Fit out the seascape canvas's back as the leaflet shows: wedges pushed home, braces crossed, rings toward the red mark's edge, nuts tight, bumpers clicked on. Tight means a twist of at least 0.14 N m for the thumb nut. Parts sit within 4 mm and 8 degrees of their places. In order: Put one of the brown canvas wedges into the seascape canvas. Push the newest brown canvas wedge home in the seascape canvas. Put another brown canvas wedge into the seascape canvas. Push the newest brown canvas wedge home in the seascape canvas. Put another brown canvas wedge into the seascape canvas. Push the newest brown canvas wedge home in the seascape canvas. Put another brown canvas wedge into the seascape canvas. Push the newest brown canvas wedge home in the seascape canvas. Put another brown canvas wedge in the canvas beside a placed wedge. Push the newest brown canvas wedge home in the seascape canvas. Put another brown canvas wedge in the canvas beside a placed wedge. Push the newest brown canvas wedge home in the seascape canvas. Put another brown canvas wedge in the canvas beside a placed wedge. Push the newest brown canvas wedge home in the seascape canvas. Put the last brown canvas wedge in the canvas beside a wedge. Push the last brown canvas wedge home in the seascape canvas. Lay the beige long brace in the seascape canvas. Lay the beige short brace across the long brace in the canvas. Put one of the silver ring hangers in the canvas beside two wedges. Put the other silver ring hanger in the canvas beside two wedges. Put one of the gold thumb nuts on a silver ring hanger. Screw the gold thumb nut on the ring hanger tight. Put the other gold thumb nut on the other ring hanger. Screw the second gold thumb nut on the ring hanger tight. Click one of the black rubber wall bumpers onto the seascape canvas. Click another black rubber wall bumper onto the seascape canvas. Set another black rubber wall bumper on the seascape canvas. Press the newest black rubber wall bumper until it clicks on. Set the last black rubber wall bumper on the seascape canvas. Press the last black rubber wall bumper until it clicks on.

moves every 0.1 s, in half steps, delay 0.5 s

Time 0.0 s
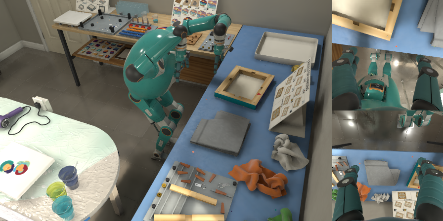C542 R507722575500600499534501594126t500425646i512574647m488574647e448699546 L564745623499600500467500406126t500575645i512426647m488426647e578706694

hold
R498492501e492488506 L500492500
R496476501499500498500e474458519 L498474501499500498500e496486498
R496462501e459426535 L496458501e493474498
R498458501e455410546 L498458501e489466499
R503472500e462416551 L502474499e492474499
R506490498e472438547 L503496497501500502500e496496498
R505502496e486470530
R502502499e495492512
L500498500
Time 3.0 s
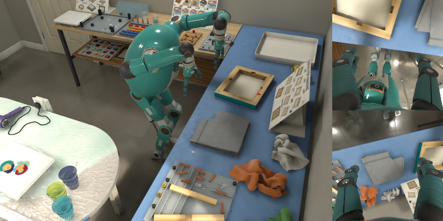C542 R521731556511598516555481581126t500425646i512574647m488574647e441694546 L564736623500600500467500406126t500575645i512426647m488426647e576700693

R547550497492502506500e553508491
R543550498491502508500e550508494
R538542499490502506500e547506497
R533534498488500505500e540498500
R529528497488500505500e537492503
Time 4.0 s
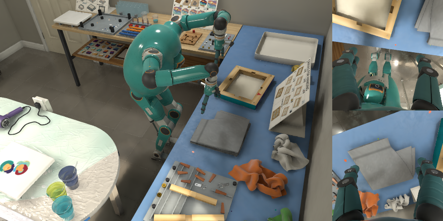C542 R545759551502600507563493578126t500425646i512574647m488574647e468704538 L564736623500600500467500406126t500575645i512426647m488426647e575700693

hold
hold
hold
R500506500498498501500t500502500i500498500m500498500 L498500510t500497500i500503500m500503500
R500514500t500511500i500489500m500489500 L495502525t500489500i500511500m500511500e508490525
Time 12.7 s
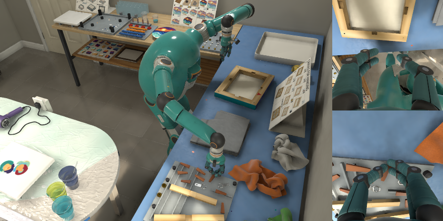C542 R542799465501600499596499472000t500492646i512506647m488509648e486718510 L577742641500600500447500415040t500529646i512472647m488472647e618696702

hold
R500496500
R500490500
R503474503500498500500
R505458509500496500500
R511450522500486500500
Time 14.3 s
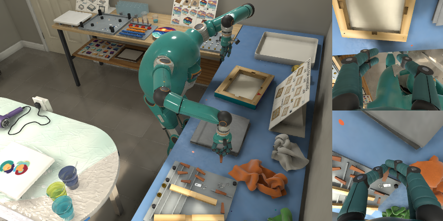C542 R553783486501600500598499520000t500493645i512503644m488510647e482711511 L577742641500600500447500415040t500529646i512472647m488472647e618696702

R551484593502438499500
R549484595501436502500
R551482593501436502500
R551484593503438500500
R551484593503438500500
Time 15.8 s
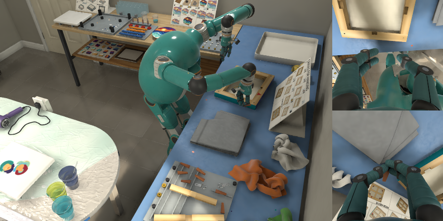C542 R591770562498600503462496592000t500493645i512503644m488510647e525707525 L577742641500600500447500415040t500529646i512472647m488472647e618696702

B499500501
B496504510
B491510525
B486516542
B481520555
B478522561
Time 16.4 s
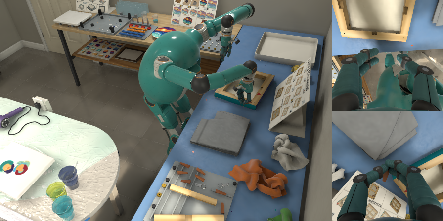C542 R593770564498600503456496590000t500493645i512503644m488510647e528708527 L577742641500600500447500415040t500529646i512472647m488472647e618696702

B478523562
B480521557
B484516546
B489511531
B495505514
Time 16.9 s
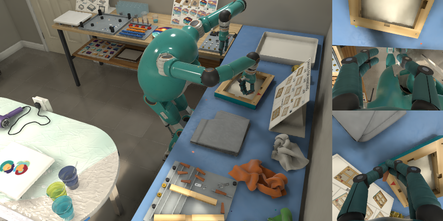C542 R602770589497600503443496582000t500493645i512503644m488510647e541708540 L575742663500600500460500408040t500529646i512472647m488472647e609696724

hold
hold
hold
hold
hold
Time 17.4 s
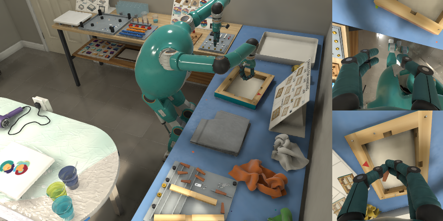C542 R607769621497600502430497571000t500493645i512503644m488510647e557708565 L568742689500600500476500403040t500529646i512472647m488472647e589696759

hold
hold
R501502510500492500500
R502502524500480500500
R505506543501466502500
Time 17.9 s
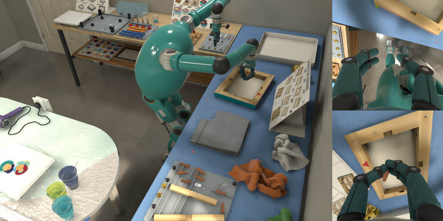C542 R607770620497600502430496571000t500493645i512503644m488510647e558708565 L568742688500600500476500403040t500529646i512472647m488472647e589696759

R507508560503452503500
R505512574501440504500
R508514583500434503500
R508520583500442503500
R507526576500454503500
R506536566500468500500
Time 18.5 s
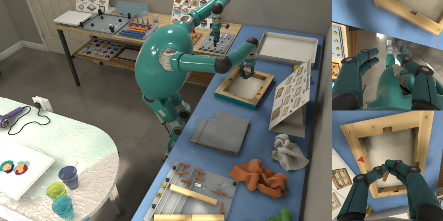C542 R608770626496600502420496560000t500493645i512503644m488510647e560708569 L568742688500600500476500403040t500529646i512472647m488472647e589696759

R504542557502482499500
R503542547
R504538539
R504528526
R503518516499500498500
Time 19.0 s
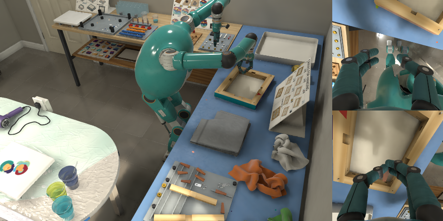C542 R610775647492600500401492510000t500493645i512503644m488510647e570713587 L569742688500600500476500403040t500529646i512472647m488472647e589696759

R501508507
hold
hold
hold
R503510503503498500500
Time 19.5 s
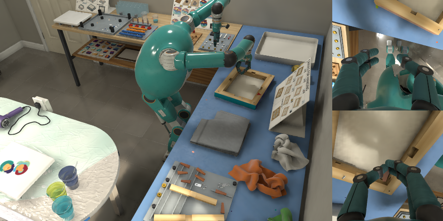C542 R610785659492600500400492502000t500493645i512503644m488510647e573719598 L569742688500600500476500403040t500529646i512472647m488472647e589696759

R508520506506494500500
R513532510510492499500
R516540513512490498500
R513536512510490499500
R508526512507494499500
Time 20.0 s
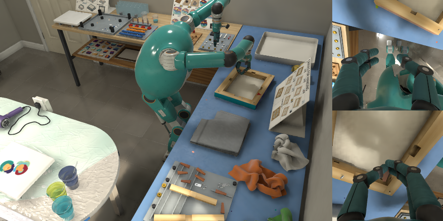C542 R611787660493600499400493502000t500493645i512503644m488510647e573720599 L568742688500600500476500403040t500529646i512472647m488472647e589696759

R502516509
R501508504
hold
hold
hold
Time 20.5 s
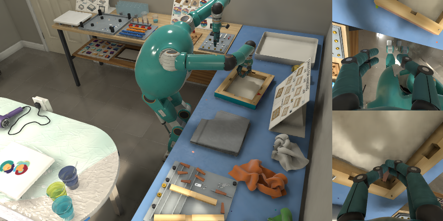C542 R614795664493599507400493494000t500493645i512503644m488510647e574726600 L569742688500600500476500403040t500529646i512472647m488472647e589696759

R500500503
R500502503
R500504506500500497500
R500504506
R500504506
R501504504
R501506504
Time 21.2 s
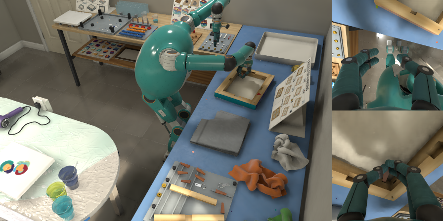C542 R614797665493599508400494493000t500493645i512503644m488510647e574728601 L568742688500600500476500403040t500529646i512472647m488472647e589696759

R501506504
R501504504
R501502504497500500500
R501500504496500501500
R502496506496500501500
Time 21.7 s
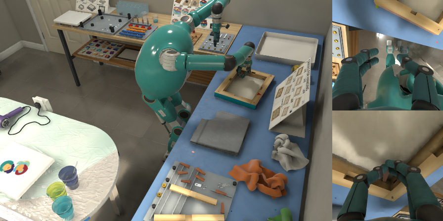C542 R614798666494600508400495493000t500493645i512503644m488510647e574728602 L568742688500600500476500403040t500529646i512472647m488472647e589696759

R501496504496500501500
R500498503496500501500
hold
hold
R501498502497500500500
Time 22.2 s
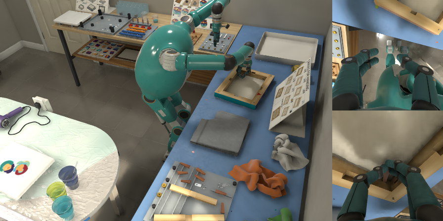C542 R614799667494600507400495493000t500493645i512503644m488510647e574729604 L568742688500600500476500403040t500529646i512472647m488472647e589696759

R501498504496500501500
R500496506496500501500
R500494506496500501500
R502496506496500501500
R502498506496500501500
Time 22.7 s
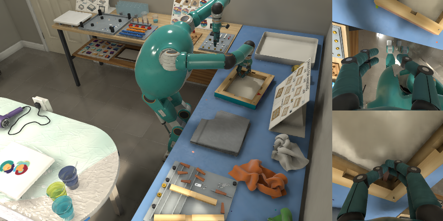C542 R614798668493600504400494493000t500493645i512503644m488510647e574728606 L568742688500600500476500403040t500529646i512472647m488472647e589696759

hold
hold
hold
Rt500506497i500499500m500492497
Rt500501499i500504501m500497498
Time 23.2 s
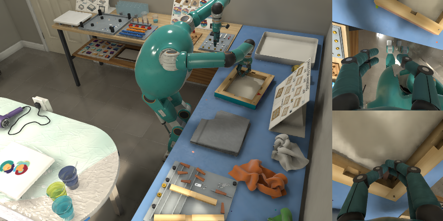C542 R615798669493600500400493494000t500493645i512503644m488510647e574727611 L568742688500600500476500403040t500529646i512472647m488472647e589696759

R502500499t500494500i500509501m500502499
Rt500492501i500510502m500504500
Rt500492501
Rt500496501
hold
R502500496500500497500
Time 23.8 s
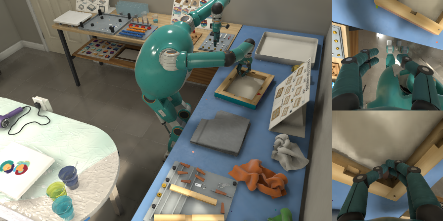C542 R615797670492600499400492494000t500492645i512505645m488510647e574727612 L569742688500600500476500403040t500529646i512472647m488472647e589696759

R502500487502500493500
R502502477502500490500
R500504476503500492500
R506508479503500495500
R511510488
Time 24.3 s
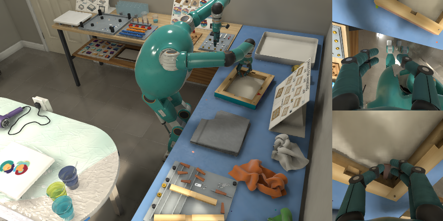C542 R615797669493600499400492494012t500484646i512513647m488514647e574727612 L568742688500600500476500403040t500529646i512472647m488472647e589696759

R512510498
R510506502
R505500506
R501496510
R496496511
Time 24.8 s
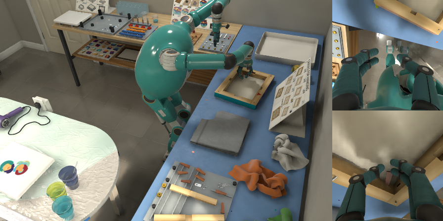C542 R616799664499600501400499494012t500484646i512513647m488514647e574727604 L568742688500600500476500403040t500529646i512472647m488472647e589696759

R495496510
R493498511
R494500508
R493502501m500499499
R494504500
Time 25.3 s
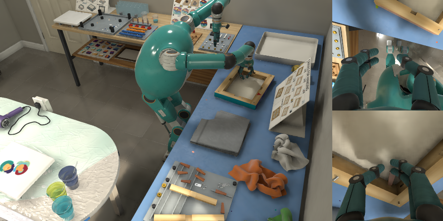C542 R618799665499600501400499494012t500484646i512513647m488514647e574728606 L568742688500600500476500403040t500529646i512472647m488472647e589696759

R497506503
R501504507
R505502512
R506502516
R506502516m500500501
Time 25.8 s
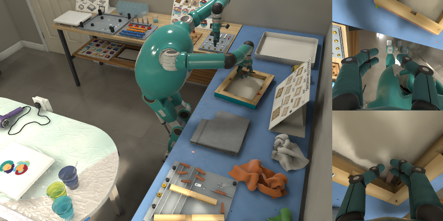C542 R616799666499600501400499494012t500484646i512513647m488514646e574727606 L568742688500600500476500403040t500529646i512472647m488472647e589696759

R506502513
R505502512
hold
hold
hold
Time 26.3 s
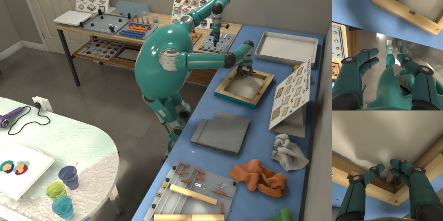C542 R617799668499600501400499494012t500484646i512513647m488514646e574728608 L568742688500600500476500403040t500529646i512472647m488472647e589696759

R500500503m500498500
R500498500
R496496493m500498500
R494494487m500498500
R494496484m500499500
R495498488m500501500
R496500493m500501500
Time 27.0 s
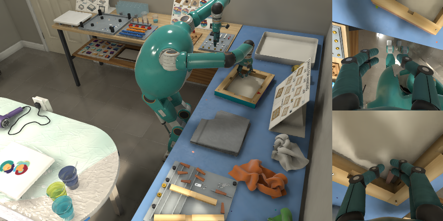C542 R617799670499600501400499494013t500484646i512513647m488515647e574728610 L568742688500600500476500403040t500529646i512472647m488472647e589696759

hold
hold
hold
R500500497
R499502493
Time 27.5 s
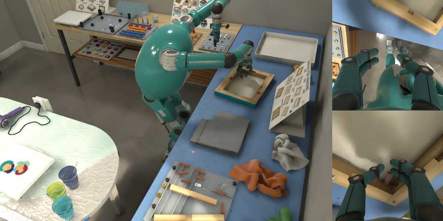C542 R616798667499600501400499494012t500484646i512513647m488513647e574727606 L568742688500600500476500403040t500529646i512472647m488472647e589696759

R500506494
R506508500
R510508505
R508504506
R506498508500500497500
R506494508
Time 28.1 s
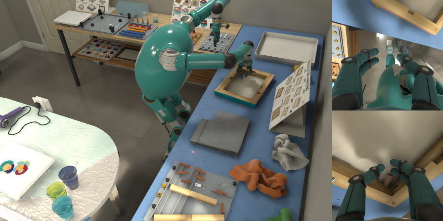C542 R616798665499600501400499494012t500484646i512513647m488514647e574727605 L568742688500600500476500403040t500529646i512472647m488472647e589696759

R505494509500500500500
R502496509
R498500501
R496504495
R497506497
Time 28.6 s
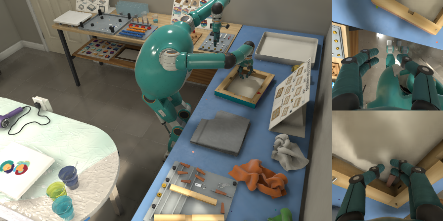C542 R618799667500600501400500494012t500484646i512513647m488514647e574728607 L569742688500600500476500403040t500529646i512472647m488472647e589696759

R498506504
R501504510
R502502512
R503500513
R503498513
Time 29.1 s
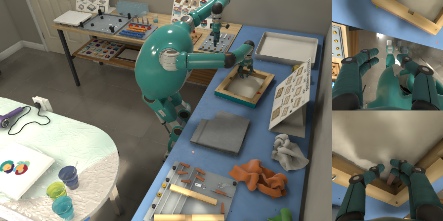C542 R618799668500600501400500494012t500484646i512513647m488514647e574728608 L568742688500600500476500403040t500529646i512472647m488472647e589696759

R503498513
R505500512
R503500510m500498499
R501500507
hold
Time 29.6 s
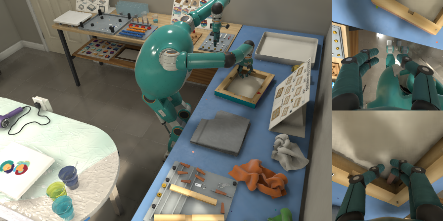C542 R618800670500600501400500494012t500484646i512513647m488515647e574728610 L568742688500600500476500403040t500529646i512472647m488472647e589696759

hold
hold
R500496500t500494500i500507500m500505500
R502490496
R501476492m500506500
R499460483500502500500m500502500
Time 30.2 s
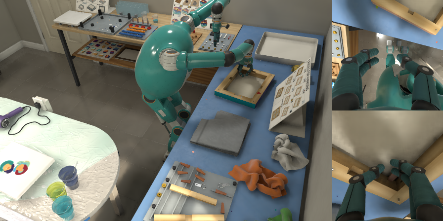C542 R619800673500600501400500494013t500484646i512513647m488515647e574729613 L568742688500600500476500403040t500529646i512472647m488472647e589696759

R496450467500504500500
R491448450500508500500
R483458431498512501500
R478470416498516501500
R478478406498520501500e477474409
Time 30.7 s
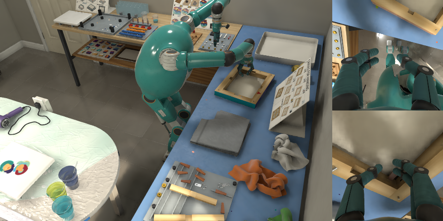C542 R619797672500600501400500494023t500479646i512519647m488520647e574727612 L569742688500600500476500403040t500529646i512472647m488472647e589696759

R475484400500520503500e470476407
R472486400500520503500
R473486397498520501500
R474486399498520501500
R474486399498520501500
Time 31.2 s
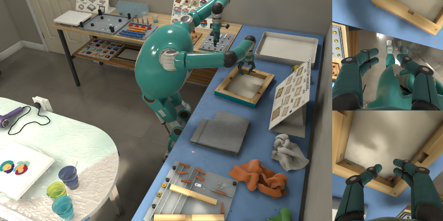C542 R616785656500600501400500503025t500479646i512520647m488521647e573719595 L569742688500600500476500403040t500529646i512472647m488472647e589696759

R474484399498520501500
R474484399500520503500
R474486401500520503500
R472486400498520501500
R474484399498520501500
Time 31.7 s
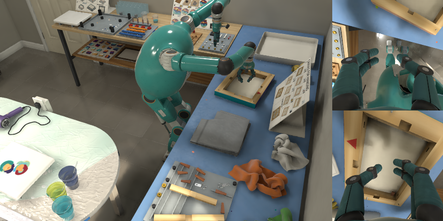C542 R609781628500600500403500523025t500479646i512520647m488521647e562714570 L568742688500600500476500403040t500529646i512472647m488472647e589696759

R474486399498520501500e435482455
R474486399498520501500
R475484400498520501500
R474486399500520503500
R474486401500518503500
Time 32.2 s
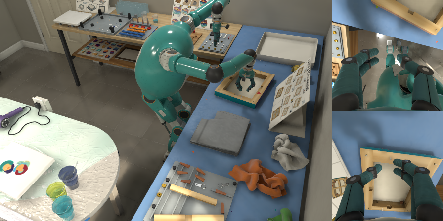C542 R602777600499600499409499541025t500479646i512520647m488521647e546711551 L569742688500600500476500403040t500529646i512472647m488472647e589696759

R476488410498518501500
R480490425498516501500
R486492446498510501500
R491494468500506500500
R495498485
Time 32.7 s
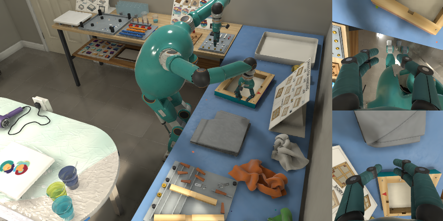C542 R595772571498600499418499558025t500479646i512520647m488521647e529708540 L568742688500600500476500403040t500529646i512472647m488472647e589696759

hold
hold
hold
B500499500
B500496499
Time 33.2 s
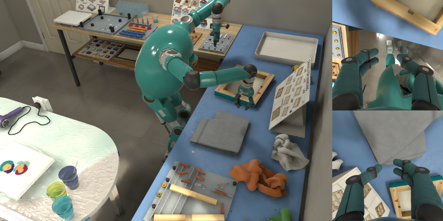C542 R590770553497600499426498567025t500479646i512520647m488521647e519708536 L568742688500600500476500403040t500529646i512472647m488472647e589696759

B499492498
R500500497 B498487497
B498483497
B498480496
B498476495
B497473494
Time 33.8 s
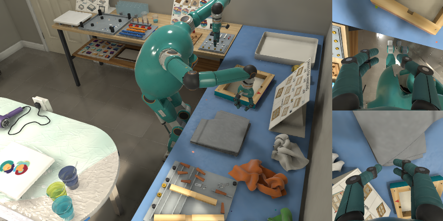C542 R589770552497600499426498568025t500479646i512520647m488521647e519708536 L568742687500600500476500403040t500529646i512472647m488472647e589696758

B496470494
B496468494
B496466493
B496464493
B496463492
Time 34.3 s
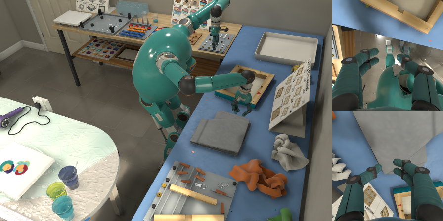C542 R584770540497600499427498569025t500479646i512520647m488521647e513708526 L565742676500600500474500403040t500529646i512472647m488472647e587696747

B496463492
B496463492
B496464493
B496465493
B496466493
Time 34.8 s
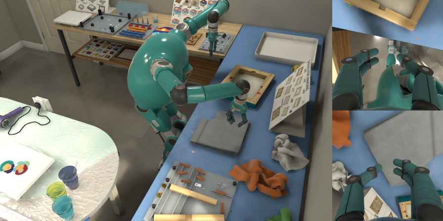C542 R574770520497600499429498571025t500479646i512520647m488521647e503708508 L558742656500600500472500404040t500529646i512472647m488472647e582696728

B496467493
B496470494
B497473495
B498476495
B498480496
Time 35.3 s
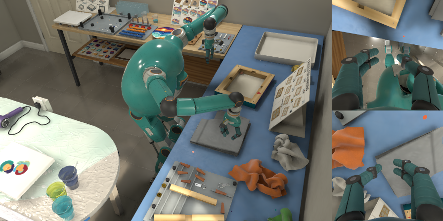C542 R562770498497600499431498573025t500479646i512520647m488521647e491708489 L550742635500600500469500405040t500529646i512472647m488472647e577696706

B498484497
B498487497
B499491498
hold
hold
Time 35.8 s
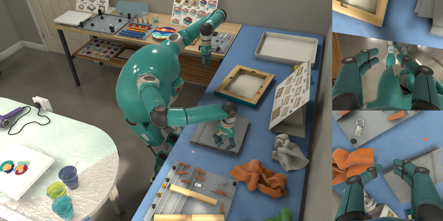C542 R553770482497600499433498574025t500479646i512520647m488521647e481708474 L544742619500600500467500406040t500529646i512472647m488472647e572696689

hold
hold
hold
hold
hold
